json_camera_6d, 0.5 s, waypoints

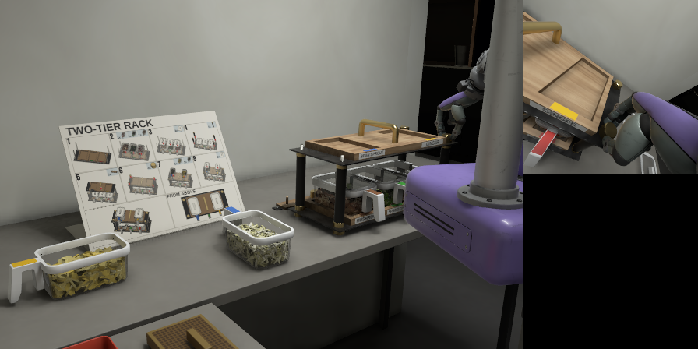R 517 -108 1407, -1 96 27, -43 -25 87, 18, tips 11 34 120, 24 66 122, 7 69 123, -8 30 73, -16 31 63. Base. Camera 1274, 0 -96 -27
{"arm": {"position": [0.517, -0.108, 1.407], "rotation": [-0.901, 0.107, -0.420, -0.433, -0.246, 0.867], "gripper": 0.018, "thumb": [0.011, 0.034, 0.120], "index": [0.024, 0.066, 0.122], "middle": [0.007, 0.069, 0.123], "ring": [-0.008, 0.030, 0.073], "little": [-0.016, 0.031, 0.063]}, "base": [0.000, 0.000, 0.000]}

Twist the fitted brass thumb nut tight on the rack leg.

{"arm": {"position": [0.515, -0.108, 1.406], "rotation": [-0.995, -0.024, 0.096, 0.099, -0.266, 0.959], "gripper": 0.002, "thumb": [0.023, 0.061, 0.105], "index": [0.022, 0.051, 0.118], "middle": [0.005, 0.045, 0.113], "ring": [-0.008, 0.028, 0.066], "little": [-0.016, 0.031, 0.058]}, "base": [0.000, 0.000, 0.000]}
